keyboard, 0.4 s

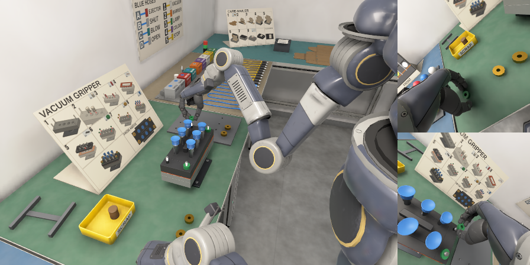R -23 454 748, 0 100 0, -94 0 33, 12, tips 15 33 125, 24 59 126, 7 60 125, -10 42 58, -21 42 52. L -82 596 286, 0 100 0, 92 0 -39, 34, tips 15 -22 125, 24 -71 125, 6 -72 126, -10 -40 66, -21 -39 60. Base. Camera 1411, 0 57 82, 100 0 0

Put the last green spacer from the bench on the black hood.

R> a1 f3 s2 x12
